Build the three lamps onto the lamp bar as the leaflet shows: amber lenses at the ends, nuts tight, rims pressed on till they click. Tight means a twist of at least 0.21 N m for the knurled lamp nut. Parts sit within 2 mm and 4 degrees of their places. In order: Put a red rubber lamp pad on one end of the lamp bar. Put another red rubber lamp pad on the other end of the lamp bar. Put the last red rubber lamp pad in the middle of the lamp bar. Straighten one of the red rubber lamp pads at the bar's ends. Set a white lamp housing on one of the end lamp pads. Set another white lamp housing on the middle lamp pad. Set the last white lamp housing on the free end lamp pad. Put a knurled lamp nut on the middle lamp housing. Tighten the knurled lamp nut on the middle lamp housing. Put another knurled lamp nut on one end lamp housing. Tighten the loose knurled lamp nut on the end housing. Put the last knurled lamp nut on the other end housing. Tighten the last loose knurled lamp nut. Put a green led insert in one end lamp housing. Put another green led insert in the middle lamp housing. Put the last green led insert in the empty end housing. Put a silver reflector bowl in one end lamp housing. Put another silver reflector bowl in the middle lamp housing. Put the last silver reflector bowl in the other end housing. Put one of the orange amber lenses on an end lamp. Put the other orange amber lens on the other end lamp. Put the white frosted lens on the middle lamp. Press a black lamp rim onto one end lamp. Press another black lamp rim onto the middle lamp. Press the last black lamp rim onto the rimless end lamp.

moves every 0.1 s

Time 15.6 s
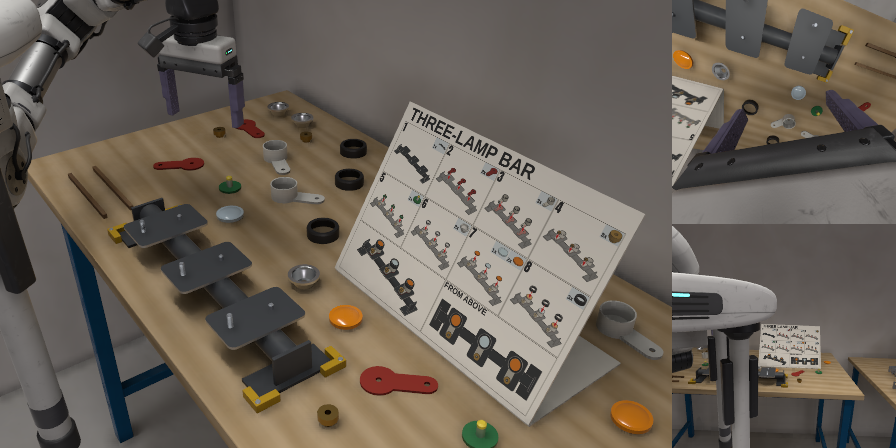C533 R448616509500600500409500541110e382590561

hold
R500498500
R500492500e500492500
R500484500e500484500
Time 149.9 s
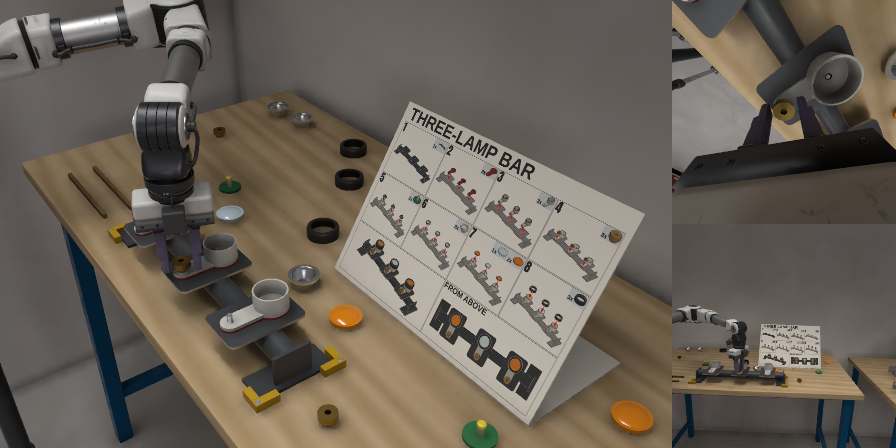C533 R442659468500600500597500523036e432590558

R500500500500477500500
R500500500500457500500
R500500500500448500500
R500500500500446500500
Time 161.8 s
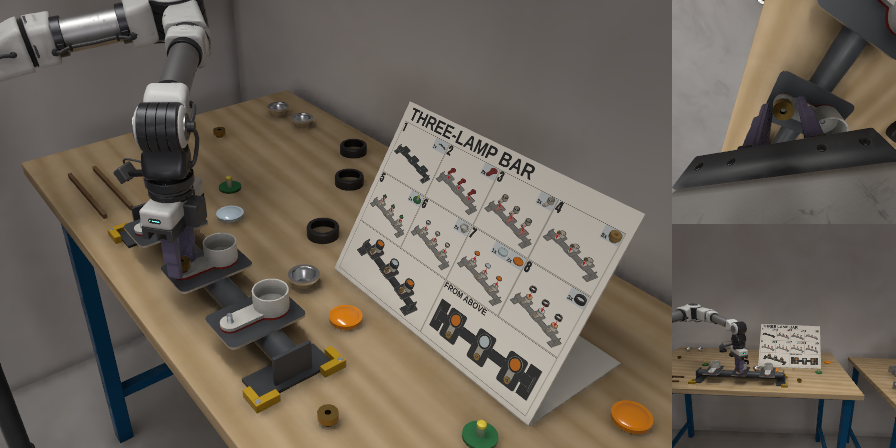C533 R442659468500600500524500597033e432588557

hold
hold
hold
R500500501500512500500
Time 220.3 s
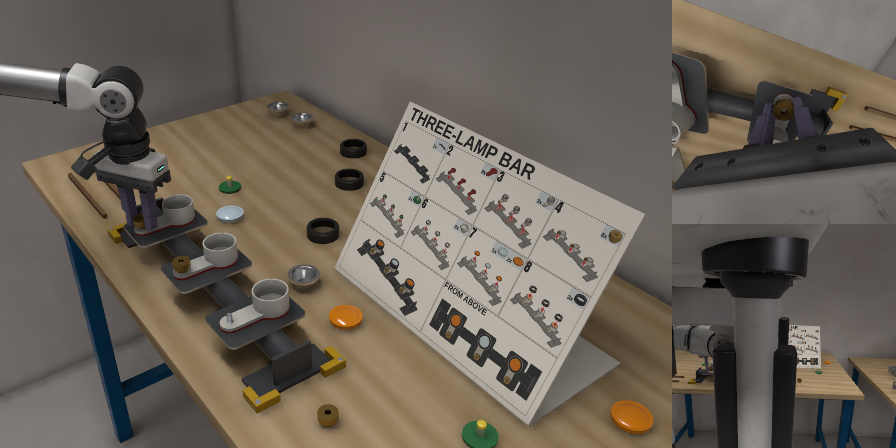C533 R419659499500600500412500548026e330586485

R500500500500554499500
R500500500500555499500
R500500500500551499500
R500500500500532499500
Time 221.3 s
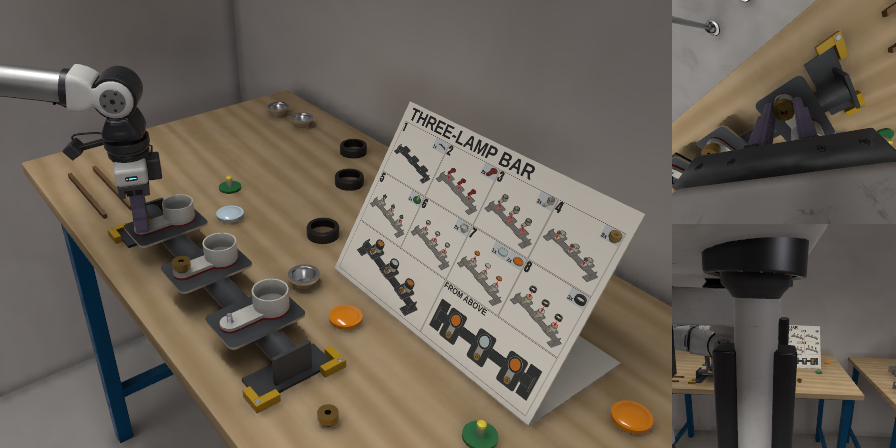C533 R419659499500600500474500596026e330588485

hold
R500500500500496500500
R500500500500477500500
R500500500500457500500
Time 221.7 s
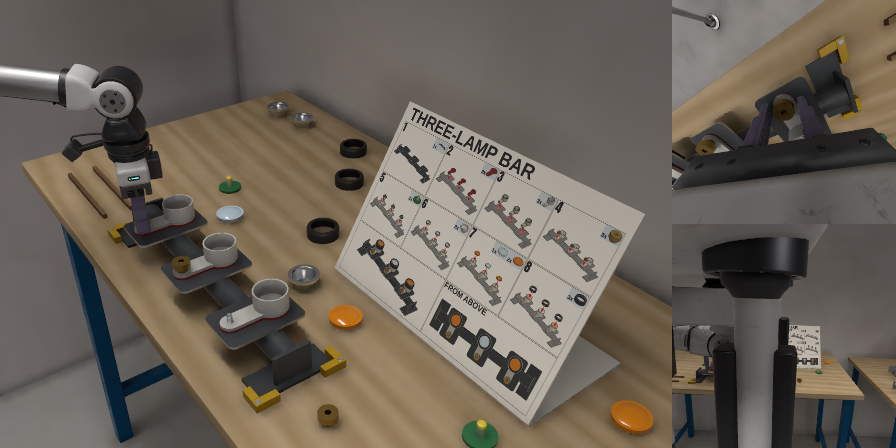C533 R419659499500600500460500592036e330587485

R500500500500447500500
R500500500500445500500e501499500
R500500500499445500500
R500500500499446500500
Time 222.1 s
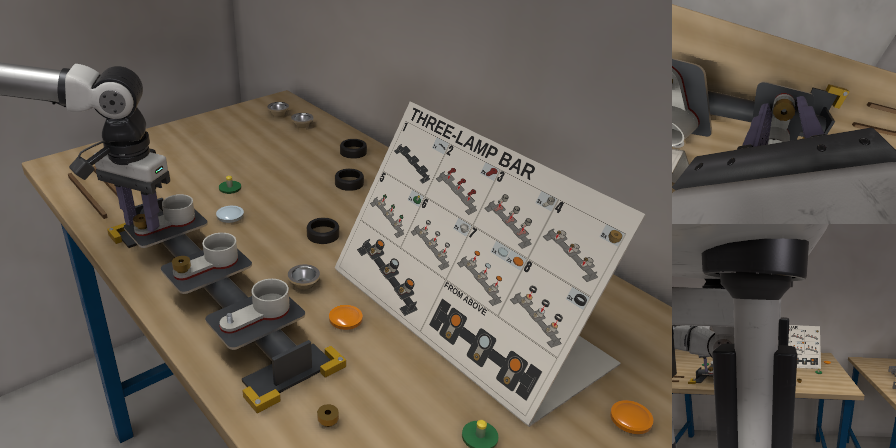C533 R419659499500600500406500534036e330586485

R500500500500446501500
R500500500500445500500
R500500500500445500500
R499500500499445500500e499499499
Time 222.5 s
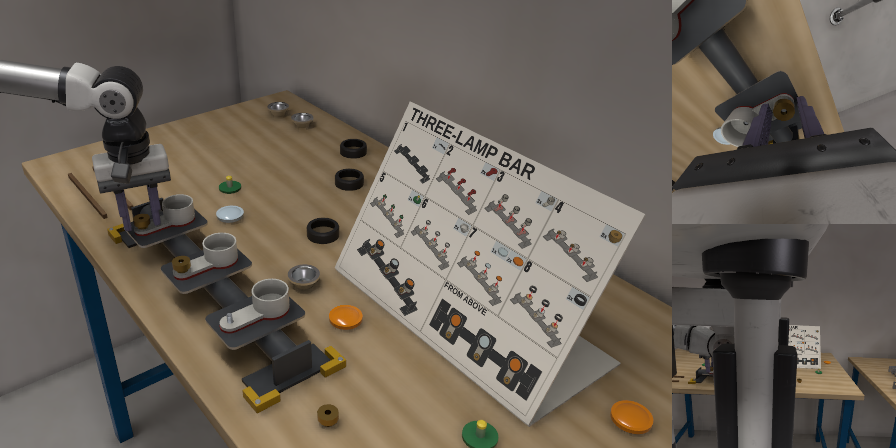C533 R419659499500600500411500454036e331584485

R500500500499446500500
R500500500500446500500
R500500500500445500500
R500500500500445500500e501498500
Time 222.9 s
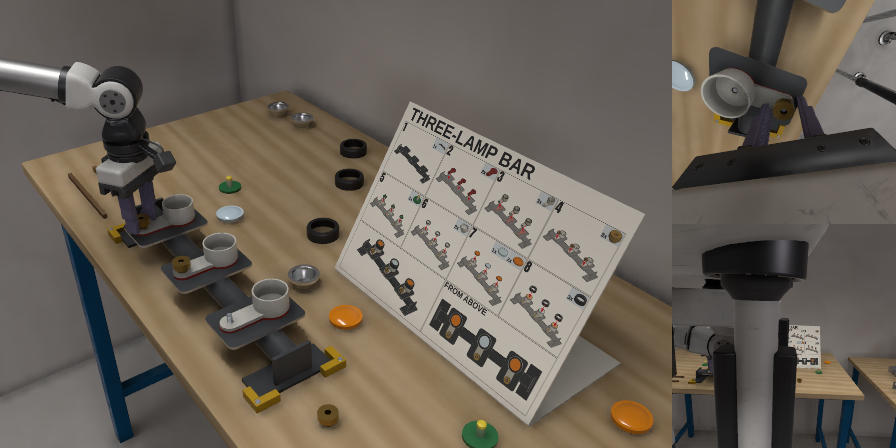C533 R418659499500600500483500401036e331582484

R500500500499445500500
R501500500499446500500
R500500500500446501500
R500500500500445501500
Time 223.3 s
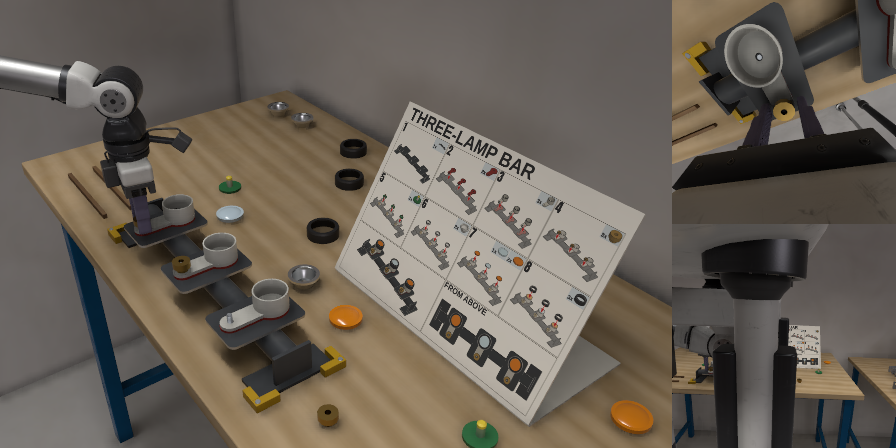C533 R419659499500600500560500420036e332580484

R500500500500445500500
R500500500500446500500e499497499
R499500500500446500500
R500500500500445500500
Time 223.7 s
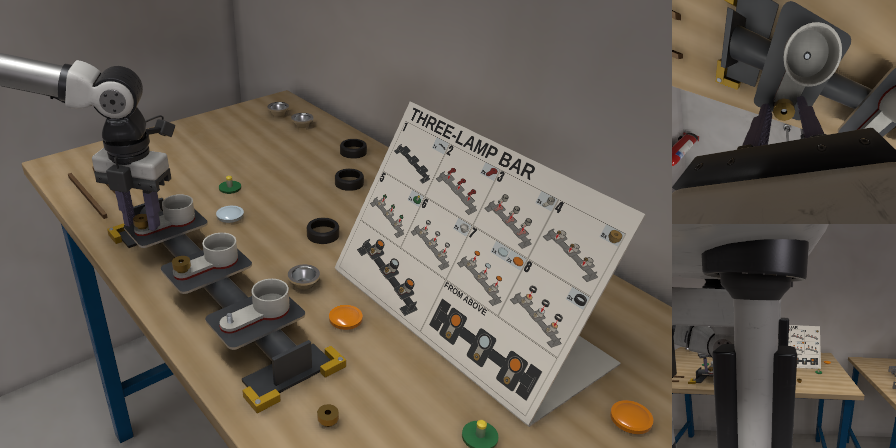C533 R418659499500600500600500490036e332578484

R500500500499445500500
R500500500499445500500
R500500500500445501500
R500500500500446501500e503494500
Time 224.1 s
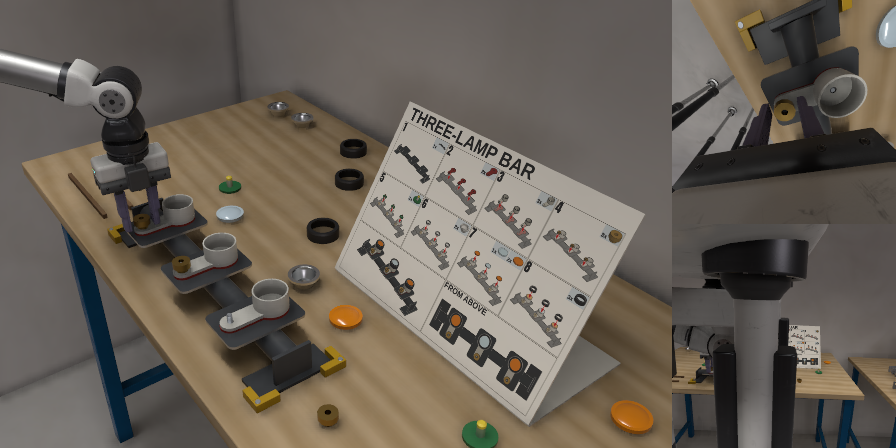C533 R418659499500600500581500559036e333575484

R500500500500446500500
R500500500500449500464
R500499500500468500500
hold
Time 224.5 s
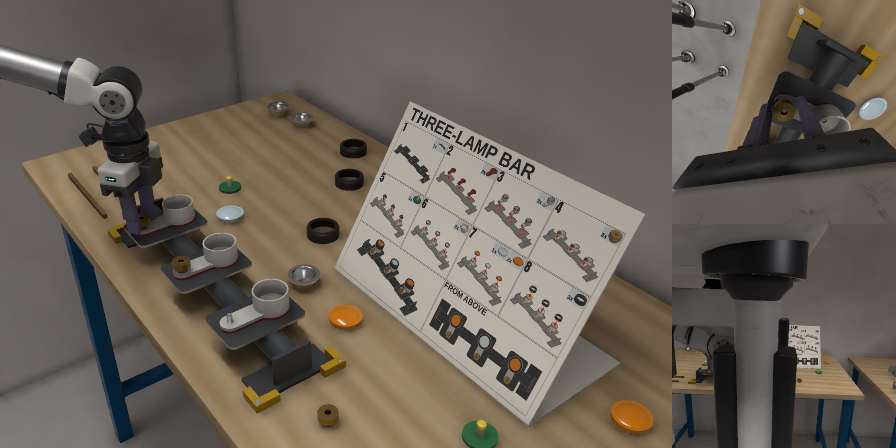C533 R419659499500600501526499596036e334572483

R500500500499498500500
hold
hold
R500500500500504500500
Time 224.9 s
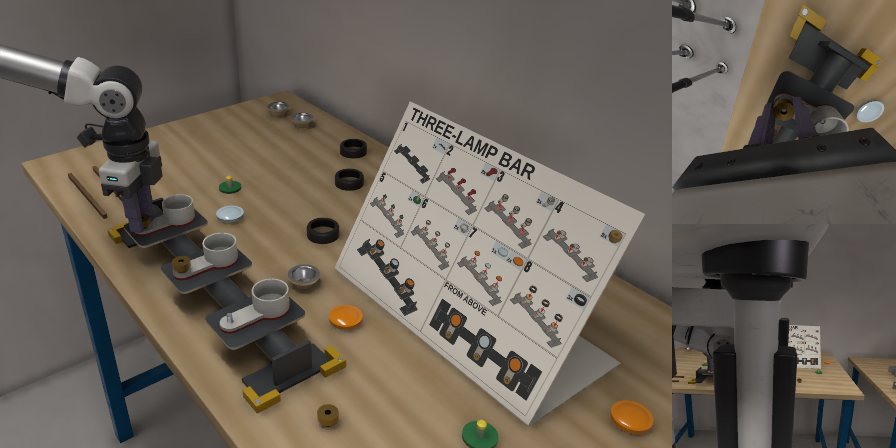C533 R419659499500600500525500597026e334572483

R500500500500524500500
R500500500500545500500
R500500500500554500500
R500500500500556500500
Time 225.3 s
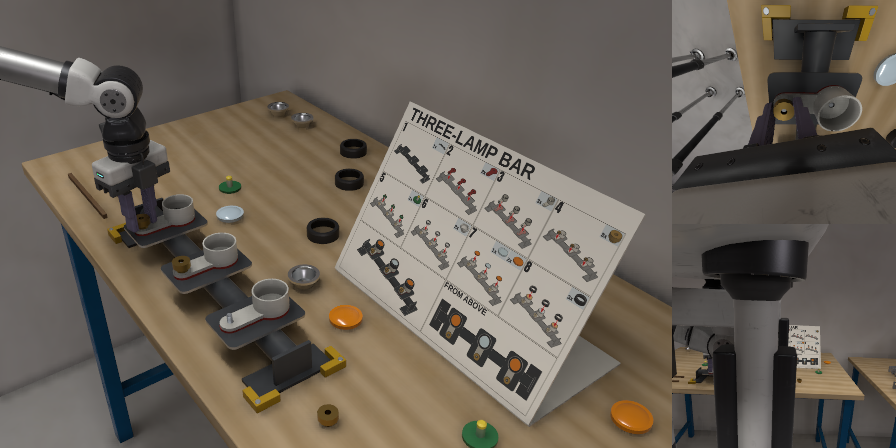C533 R419659499500600500572500569026e333574484

R500500500500556499500
R500500500500556499500
R500500500501556499500
R500500500501556499500
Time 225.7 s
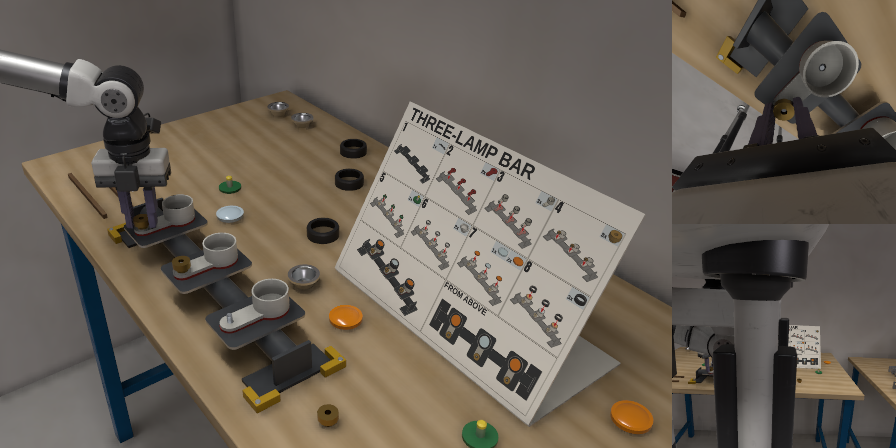C533 R419659499500600500600500492026e333577484

R500500500500556499500
R500500500500556499500e495510500
R500500500500556499500
R500500500500556499500
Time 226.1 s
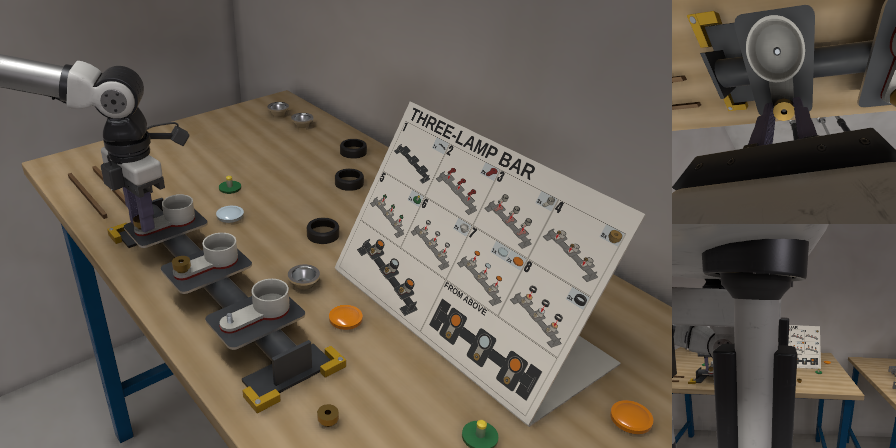C533 R419659499500600500561500420026e332581485

R500500500500556499500
R500500500500556499500
R499500500500556500500
R499500500500556500500
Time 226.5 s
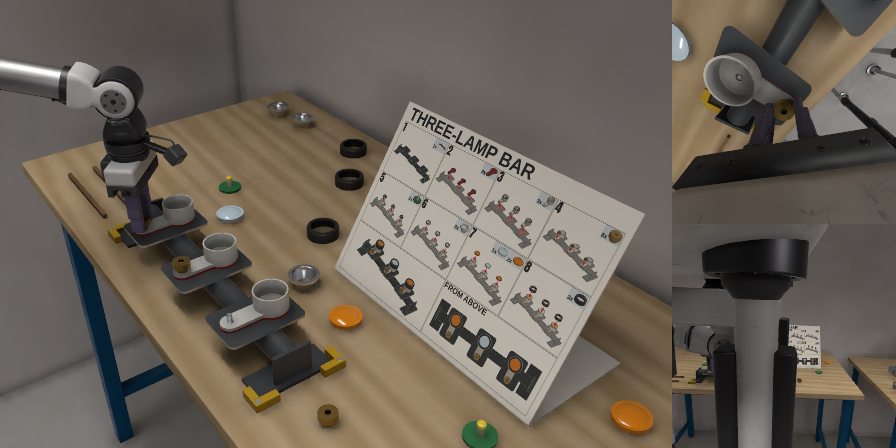C533 R419659499500600500481500402026e331583485

R500500500500556500500
R500500500500556499500
R500500500500556499500
R500500500501556500500
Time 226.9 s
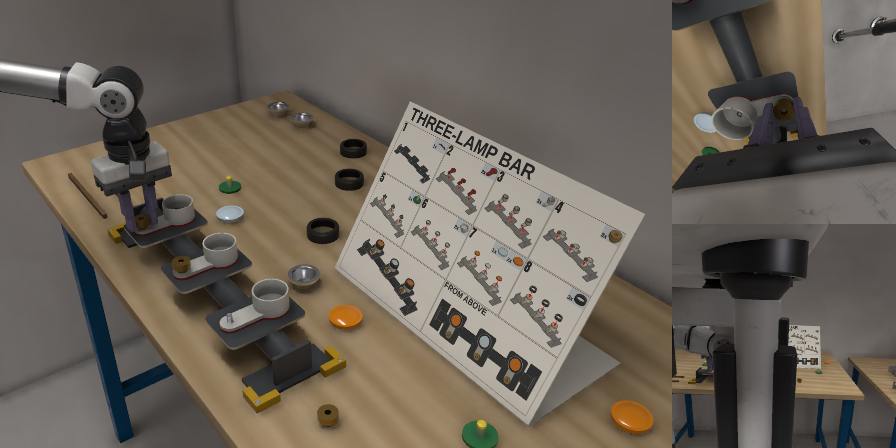C533 R419659499500600500414500449026e331584485

R500500500501556500500
R500500500500556499500
R500500500500556499500
R500500500500556499500
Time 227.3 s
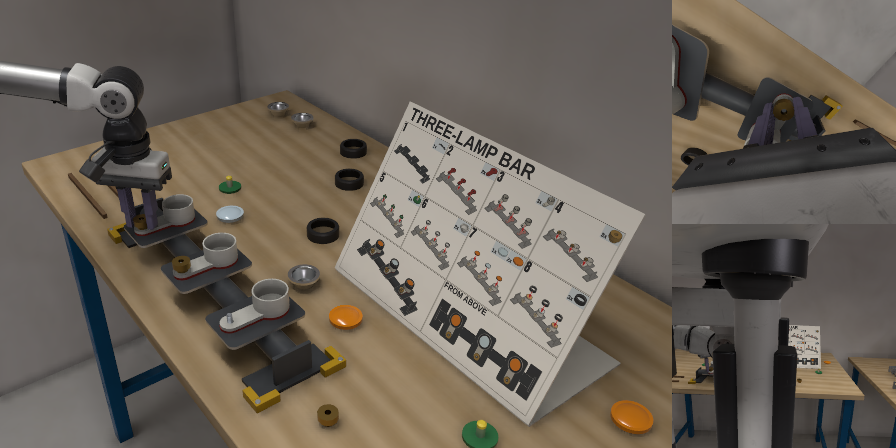C533 R419659499500600500405500530026e331585485

R500500500500557499500
R500500500500553499500
R500500500500533499500
R500500500501513500500
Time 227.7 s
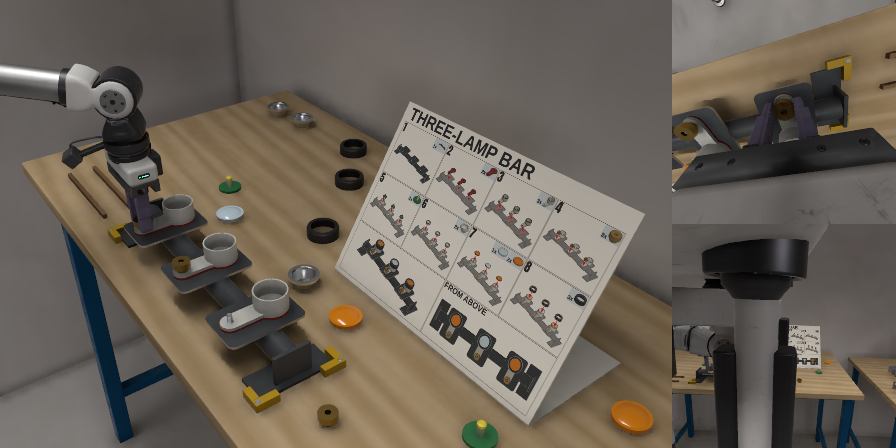C533 R419659499500600500445500584027e330587485

hold
R500500500500501500500
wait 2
R500500500500501500514
R500500500500501500509
hold
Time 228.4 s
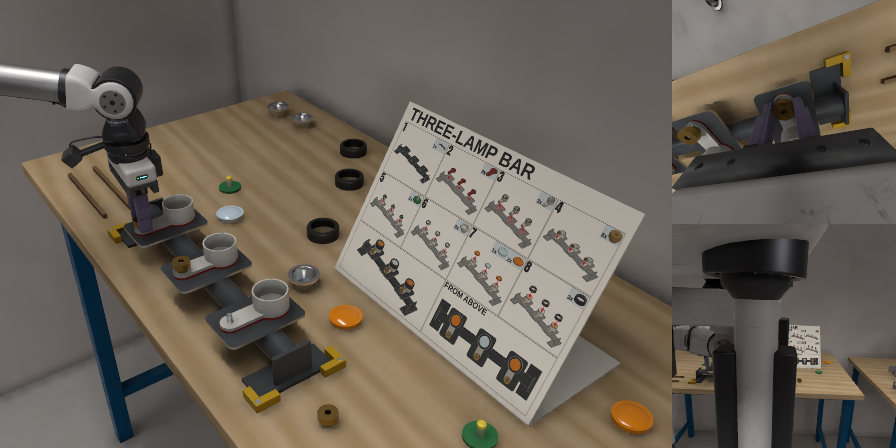C533 R419659499500600501447499585027e330586485

hold
hold
hold
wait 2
R500491500
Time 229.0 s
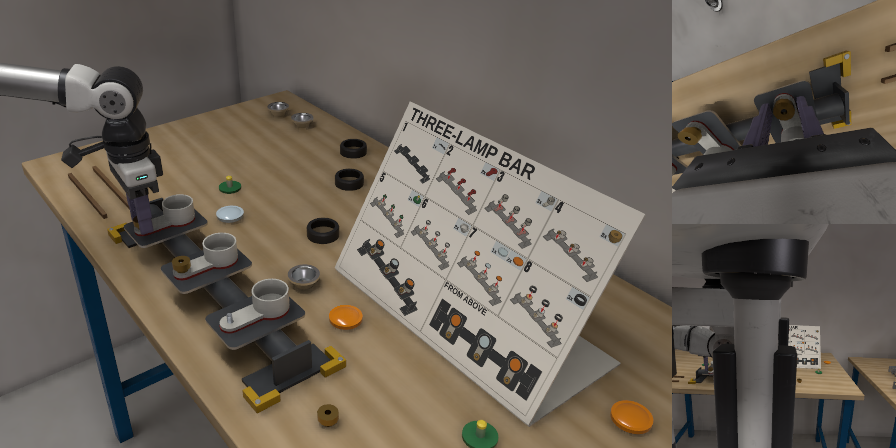C533 R419659499500600501448500585036e330587485

R501481499500499500514e498493498
R505476494500498500500e502492500
R511477487500497500500
R519481477500496500500
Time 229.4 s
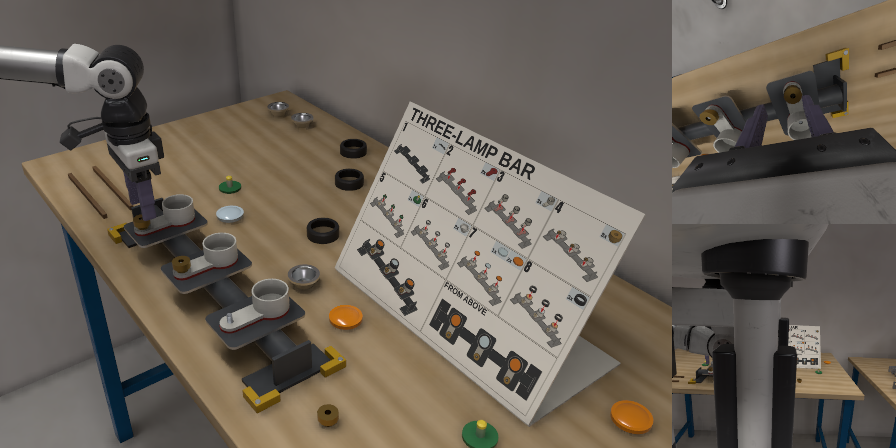C533 R422649495500600501445499583050e331583485

R526485469499495500500
R531491464499494500500
R533496461500492500500
R534499460500491500500
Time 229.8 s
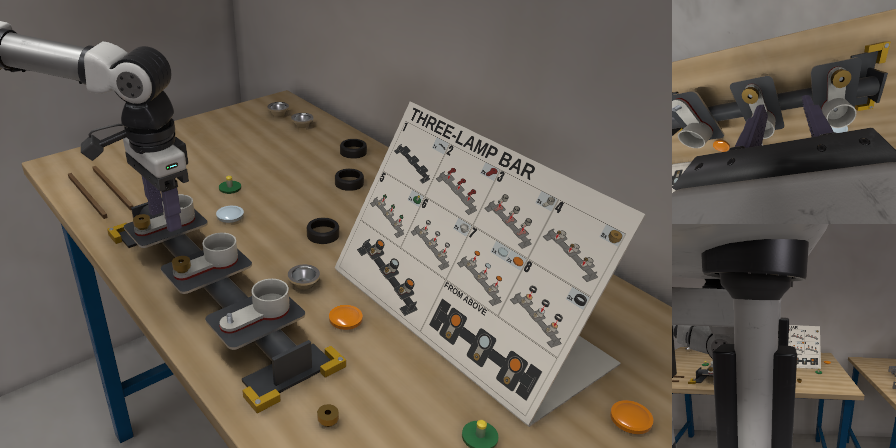C533 R436646479500600501436499577050e344578491

R534501460499491500500
R534503460499490500500
R534504460500489500500
R533504460500489500500
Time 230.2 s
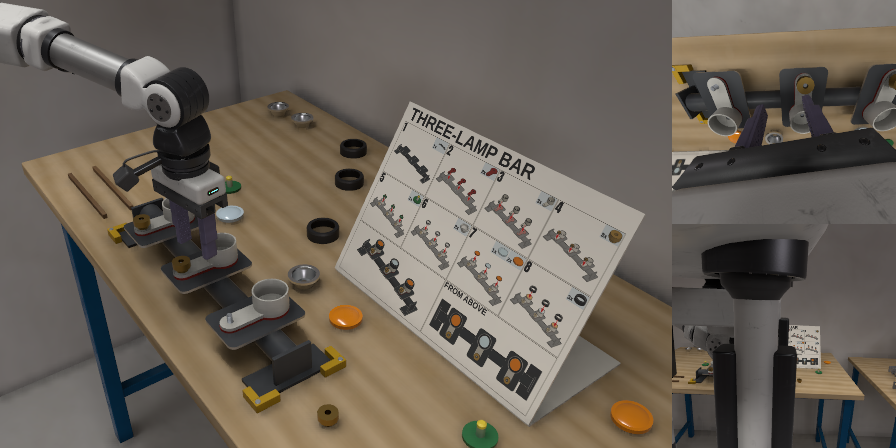C533 R451647462500600501425499566050e367575498

R533505461499489500500
R534506461499489500500
R534506461500489500500
R533507461500488500500
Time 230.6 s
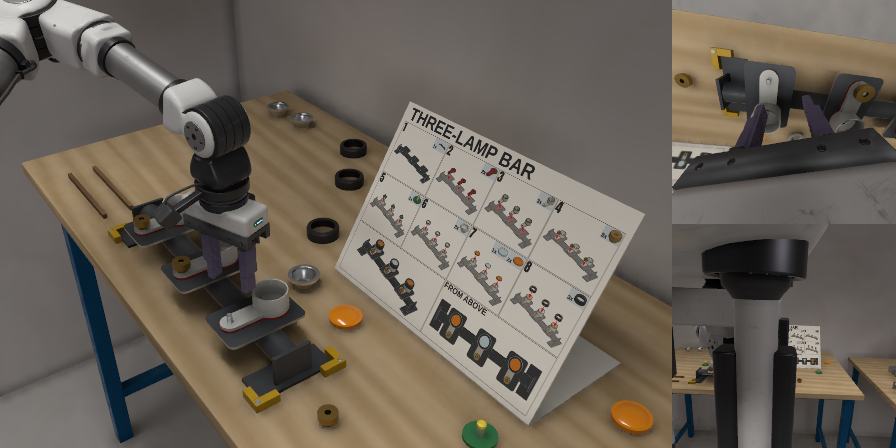C533 R466650445499600501415499553050e392574499

R534508461500488499500
R534509461500489499500
R534509461500490500500
R533510461499490500500
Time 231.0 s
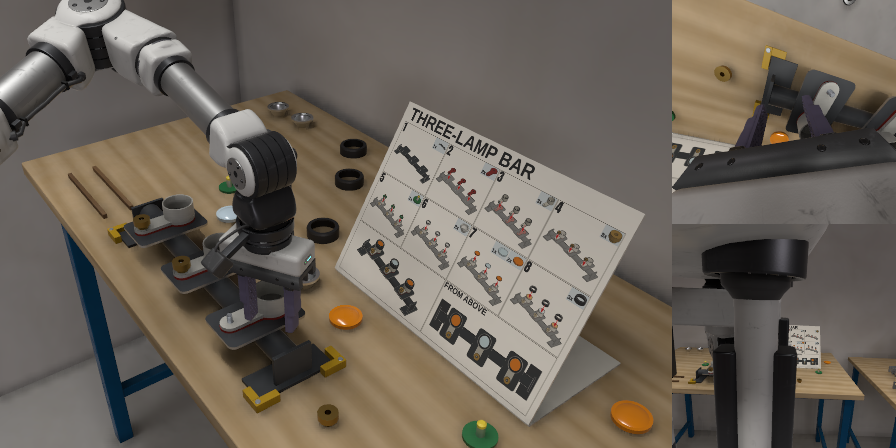C533 R481654428499600501408499538050e417575492

R532512462499491500500
R531515464500492499500
R528518467500493499500
R522520475500495499500
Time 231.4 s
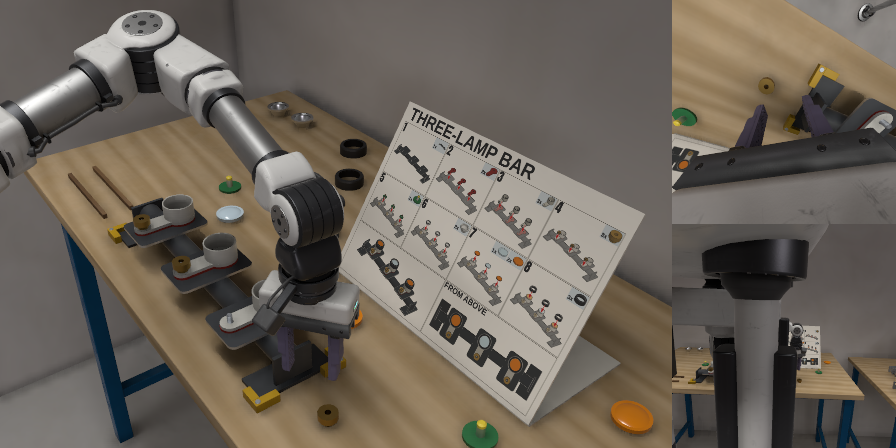C533 R494661413500600500404499527050e437579482

R515520483500496500500
R508518491
R504514496500499499500
R501508499500499499500
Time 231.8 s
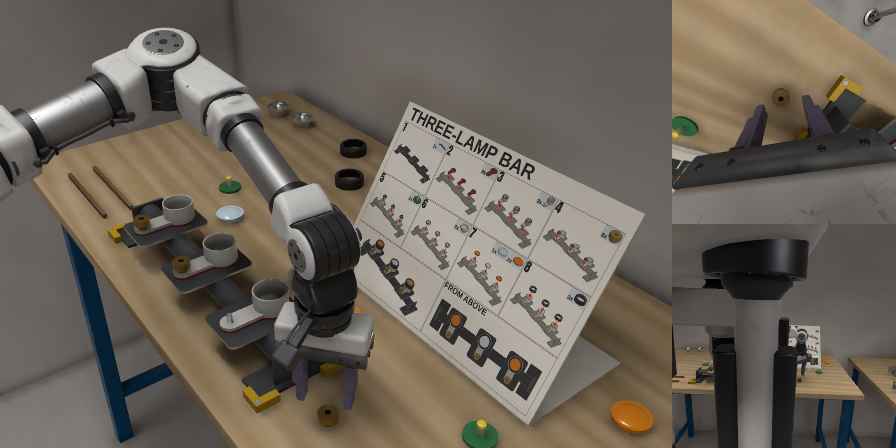C533 R498668409500600500403500524050e444584477

hold
hold
hold
hold
R501502499500506500500
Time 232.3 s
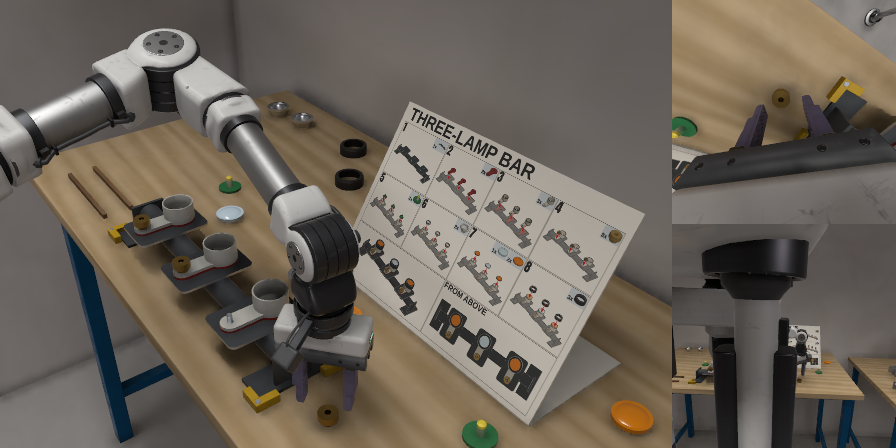C533 R498668409500600500403500524050e444584477

R501505498500512500500
R501510498500512500500
R501514498499510500500
R501514499
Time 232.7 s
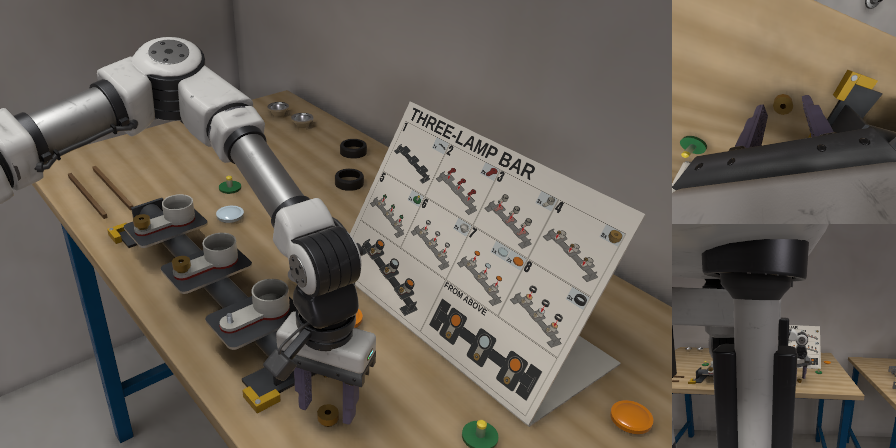C533 R498673409500600500408500540050e445587477

R501512500500502500500
R500506500
R500502500
hold
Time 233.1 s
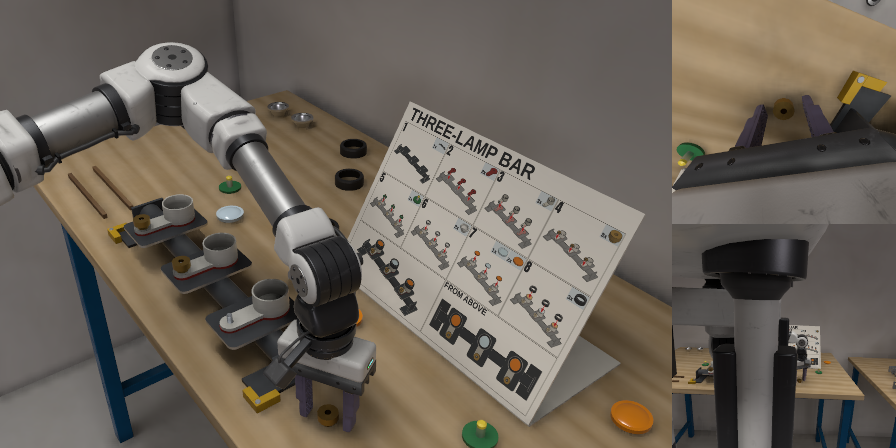C533 R498675408500600500409500541050e445589477

R500500500500499500460
R500500500500500500460
R500500500500500500460
hold
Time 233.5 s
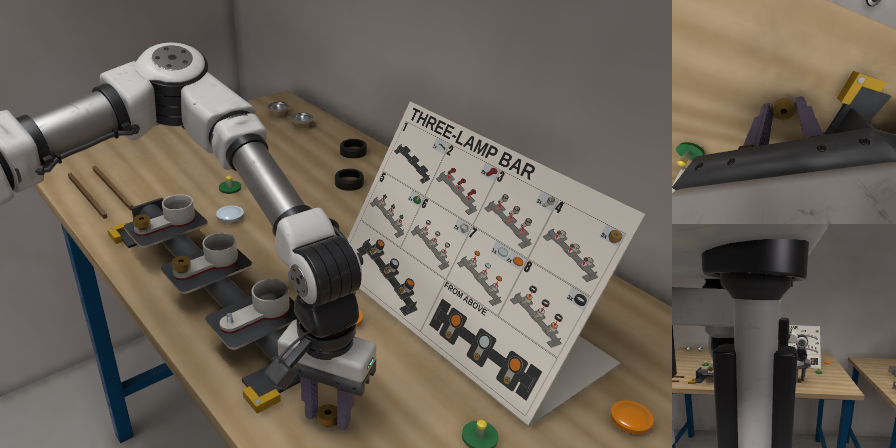C533 R498675408500600500408500540028e445589477

R500500500500500500466
hold
hold
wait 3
R500490500
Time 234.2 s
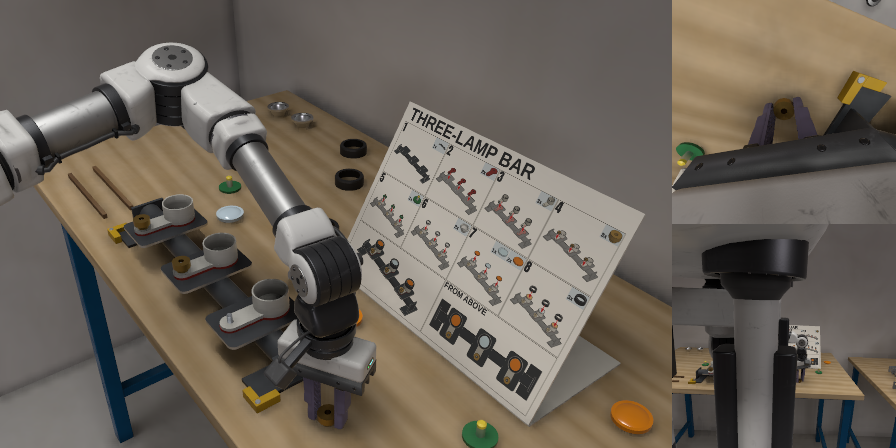C533 R498675408500600500409500540026e445589477

R500480500
R500476500
R500479500
R500487500
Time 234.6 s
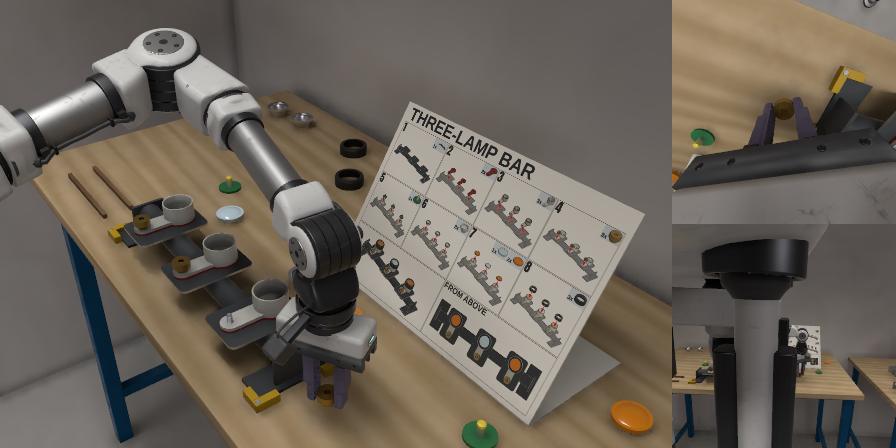C533 R498666409500600500409500540026e444584477

hold
hold
hold
R495496504500496500500
R490491509500492500500
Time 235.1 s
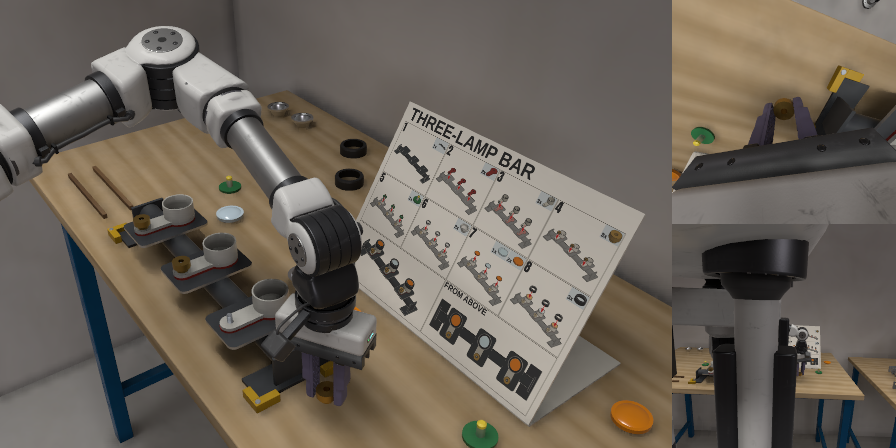C533 R497665409500600500408500538026e443583478

R485486514500487500500
R481483517500483500500
R477480521500477500500
R474477524500472501500
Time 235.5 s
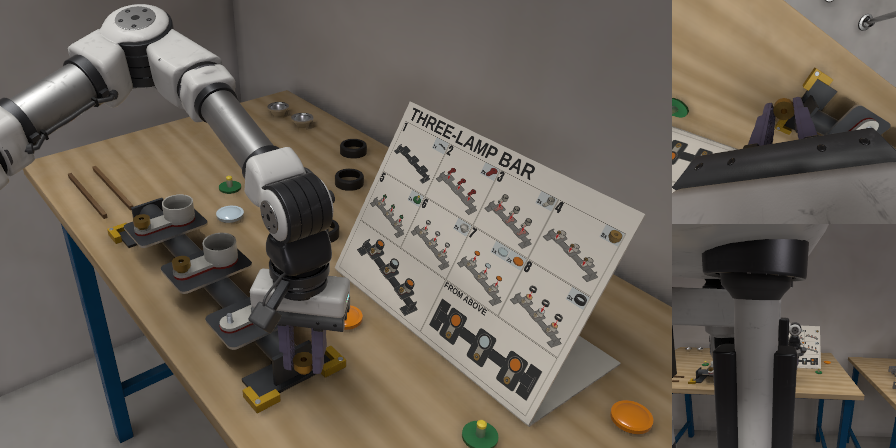C533 R488656418501600500400501508026e429574486

R471476527500470501500
R469477527500469501500e457488520
R468480528500471501500e455499521
R469486528500474501500e456499517
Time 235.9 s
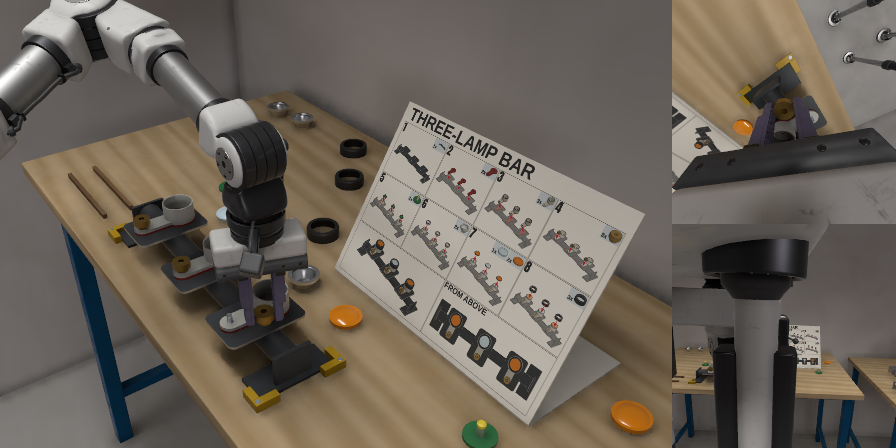C533 R476648428500600500405500468026e414571492

R472495526500479501500
R475504523500483500500
R481512517500487500500
R487517512500491501500
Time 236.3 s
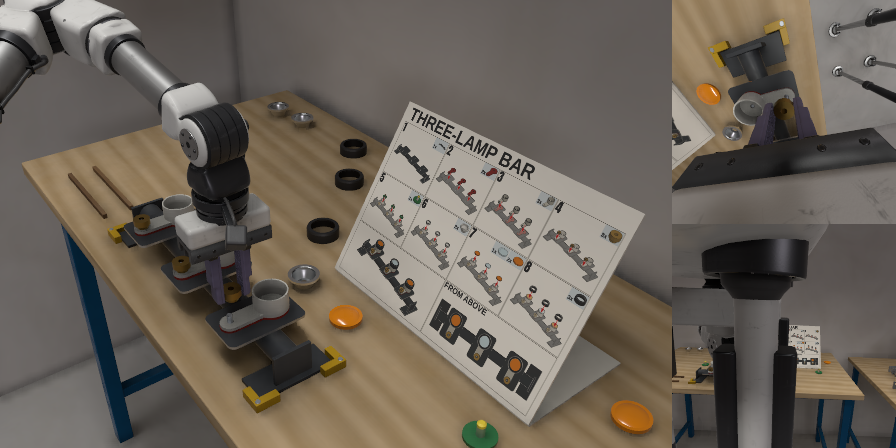C533 R465649438500600499417500444026e398571497

R494516506
R498513502501498500500
R500507500
R500502499500500500500
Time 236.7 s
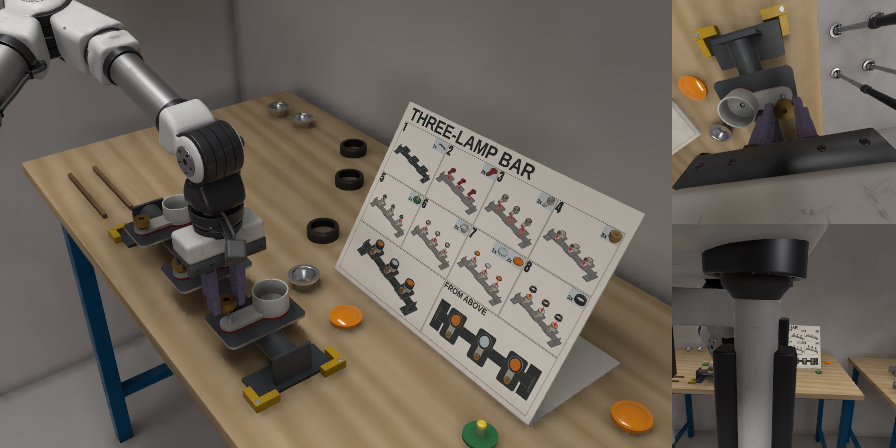C533 R463654439500600500420500440026e398573497

hold
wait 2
R501500499499500499500
R502501498498500498500
R502502499498500499500
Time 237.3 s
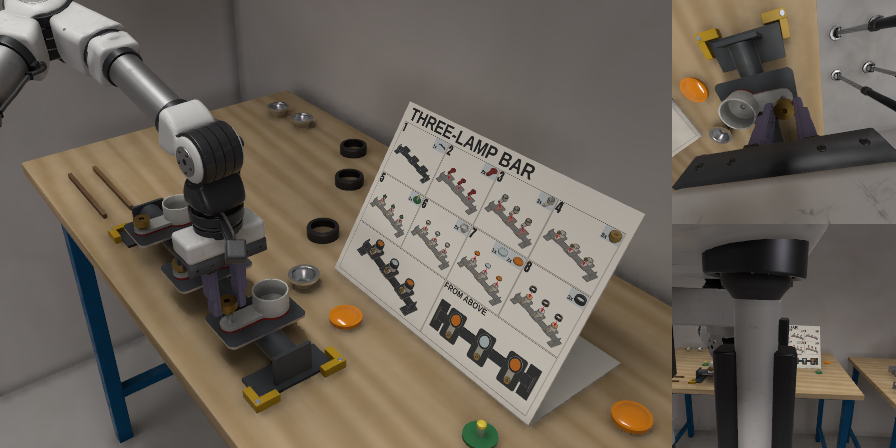C533 R464654439501600498420500440026e397573498

R501504500
R500506500
R500507499
R499507499
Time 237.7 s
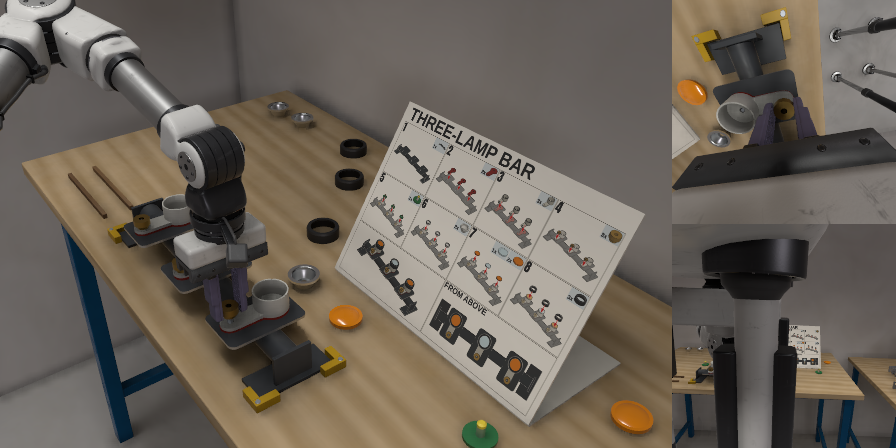C533 R464657439501600498420499440026e398575498

R500506500
hold
hold
R500501501500522499500
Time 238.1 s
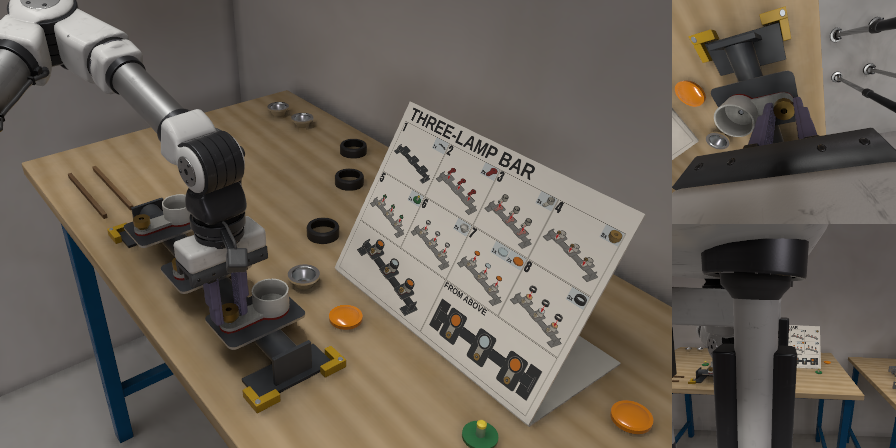C533 R464658439501600498420500440026e398575498

R500500500500545498500
R500500500501553498500
R500500500501554498500
R500500500501554498500
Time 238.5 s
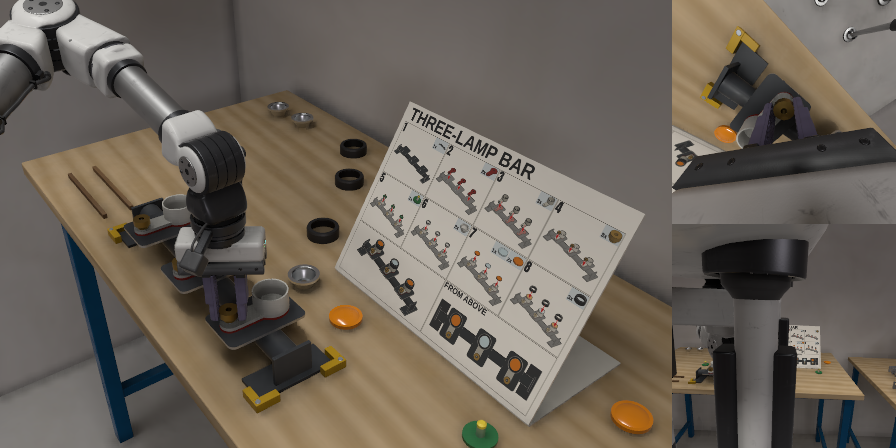C533 R464658439501600498400501509026e398578499

R500500500500554497500
R500500500500553497500
R499500501500553497500
R499500501500554497500
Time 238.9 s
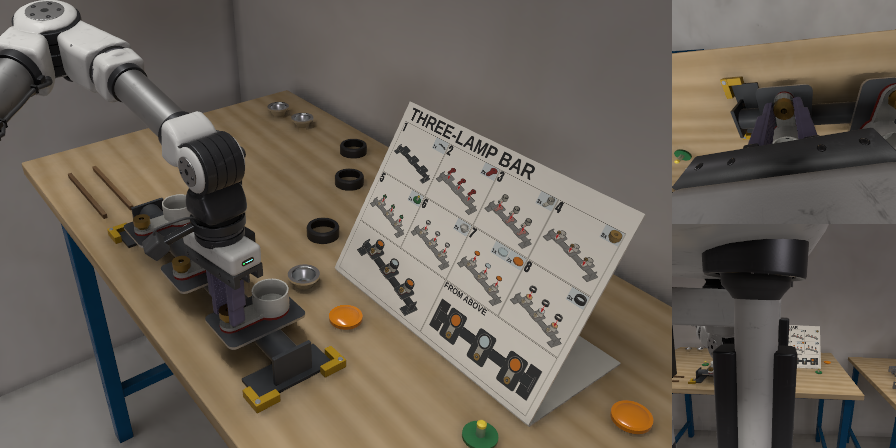C533 R464658439501600498438502578026e398581499

R499500501500554498500
R499500500500553498500
R499500501500553498500
R499500501501554498500
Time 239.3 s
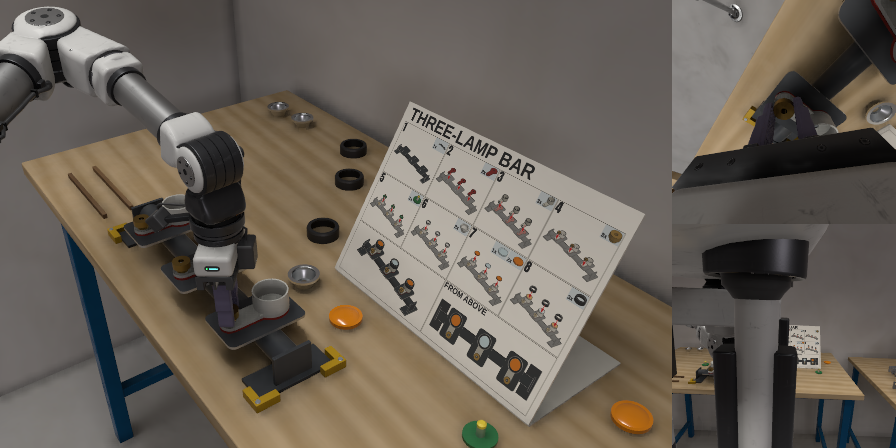C533 R464658439502600497513502599026e397583500

R499500501501550498500
R499500501501531499500
R499500501501511500500
hold
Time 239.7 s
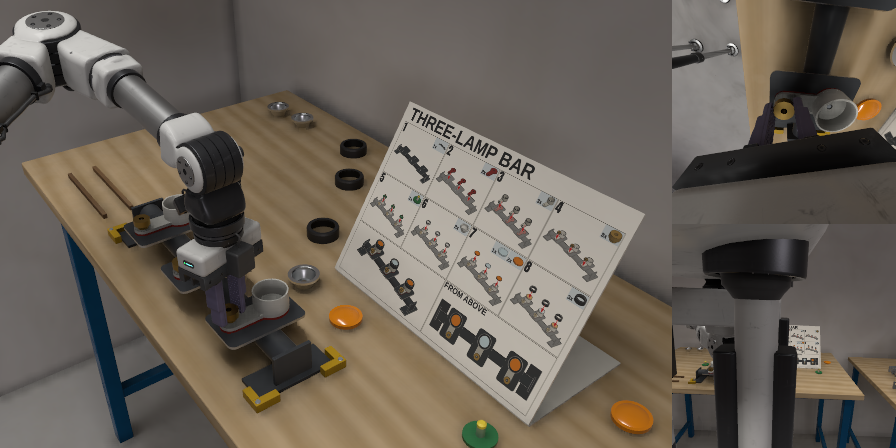C533 R464658439502600497558501581026e397584500

hold
R499500501500500500514
R499500501500499500510
R499500501501499501500
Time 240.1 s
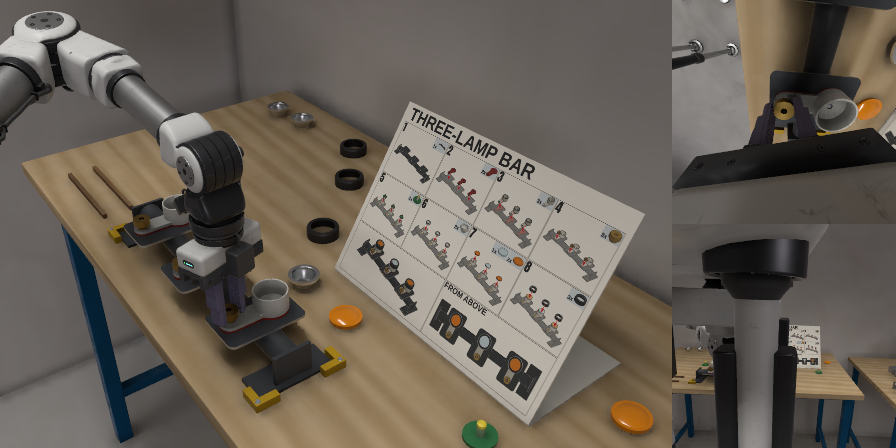C533 R464658439502600497558501581026e396584500

hold
hold
hold
R500500500500496500500
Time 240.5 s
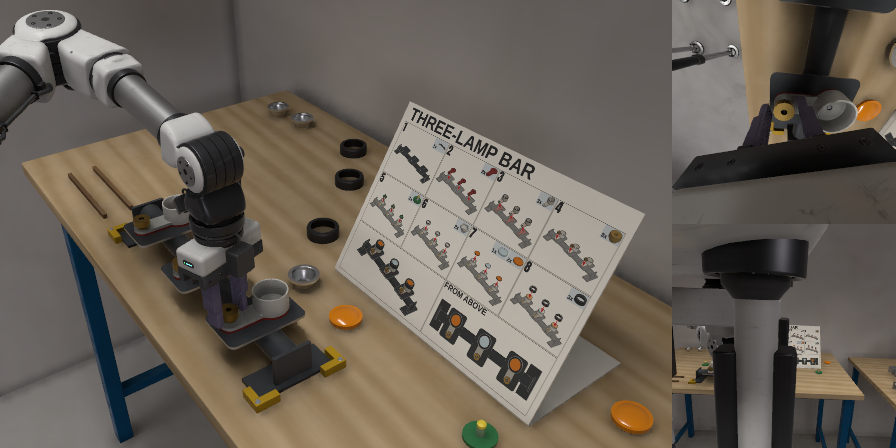C533 R464658439501600498557501582036e397584500

R501500499499477500500
R501500499499457501500
R501500499499447502500
R500500500500445502500
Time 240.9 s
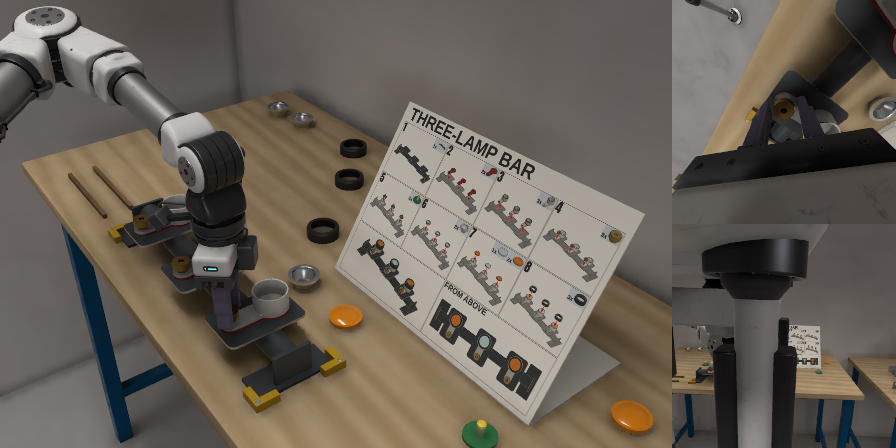C533 R464658439501600498497502600036e397583500

R500500500500445502500
R500500500499446502500
R500500500499446501500e499499500
R500500500499445501500
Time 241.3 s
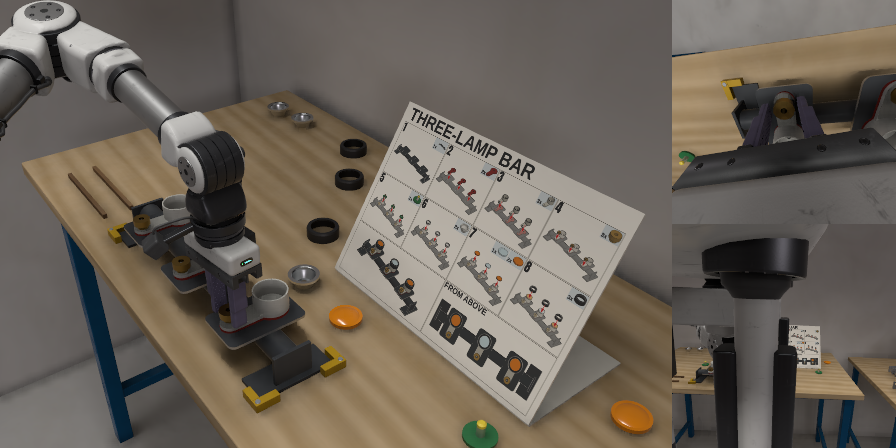C533 R464658439502600498425503566036e398581500

R500500500499445502500
R500500500499446502500
R500500500499446502500
R500500500499445502500
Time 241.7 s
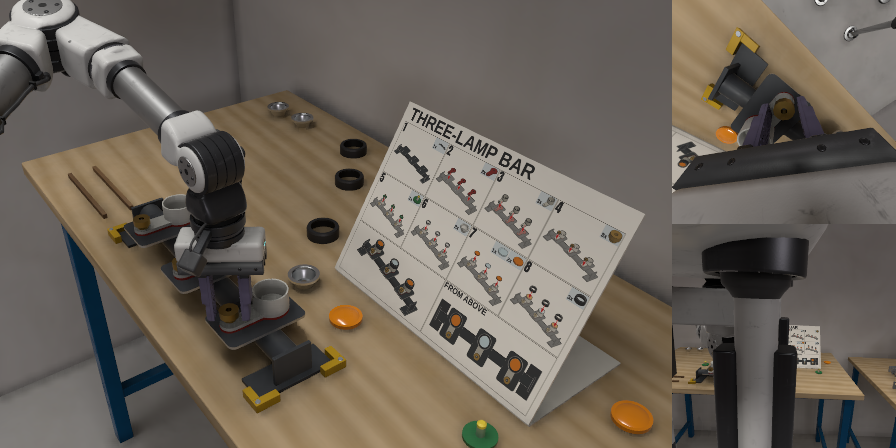C533 R464658439501600497400501490036e398578499

R500500500500445502500
R500500500500446502500
R500500500499446501500
R500500500499445501500
